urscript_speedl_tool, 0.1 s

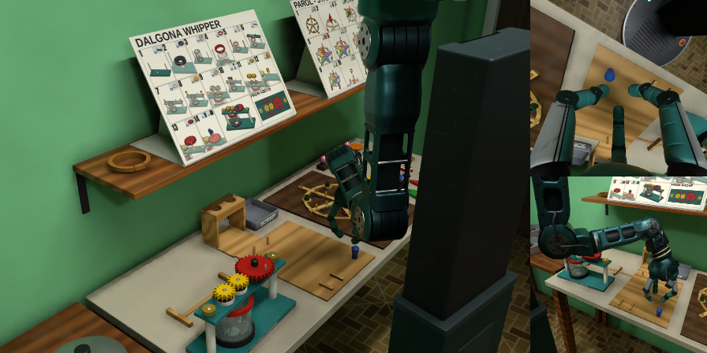R 225 807 1250, -2 100 -4, -66 -4 -75, 34, tips 0 -25 153, 22 13 153, -21 12 152. Base. Camera 1698, 0 45 89, 100 0 0

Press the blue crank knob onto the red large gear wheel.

speedl(in_tool([0.013, -0.059, 0.046, 0.08, 0.01, -0.07]), a=5)
rq_move(197)
set_thumb([0.000, 0.000, 0.000])
set_index([0.000, 0.000, 0.000])
set_middle([0.000, 0.000, 0.000])
set_base([0.000, 0.000, 0.00])
